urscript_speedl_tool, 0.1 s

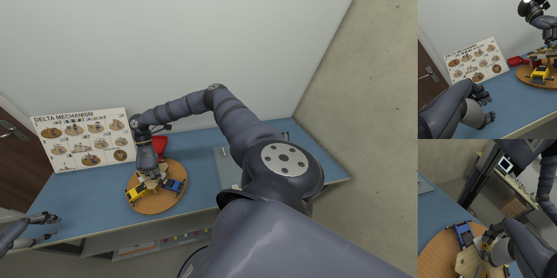R -225 536 321, 0 100 0, 26 0 -97, 16, tips 15 31 125, 24 62 126, 6 62 126, -10 40 66, -22 39 60. L -544 564 120, 27 88 38, 19 34 -92, 20, tips 15 -30 124, 21 -64 126, 4 -64 125, -12 -65 122, -27 -67 110. Base. Head -55 46. Camera 665, 0 72 70, 100 0 0

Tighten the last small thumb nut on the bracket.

speedl(in_tool([0.005, 0.000, 0.002, 0.00, 0.00, 0.96]), a=5) # right
rq_move(255) # right
set_thumb([0.000, 0.000, 0.000]) # right
set_index([0.000, 0.000, 0.000]) # right
set_middle([0.000, 0.000, 0.000]) # right
set_ring([0.000, 0.000, 0.000]) # right
set_little([0.000, 0.000, 0.000]) # right
speedl(in_tool([0.000, 0.000, 0.000, 0.00, 0.00, 0.00]), a=5) # left
rq_move(203) # left
set_thumb([0.000, 0.000, 0.000]) # left
set_index([0.000, 0.000, 0.000]) # left
set_middle([0.000, 0.000, 0.000]) # left
set_ring([0.000, 0.000, 0.000]) # left
set_little([0.000, 0.000, 0.000]) # left
set_base([0.000, 0.000, 0.00])
set_head([0.00, 0.00])
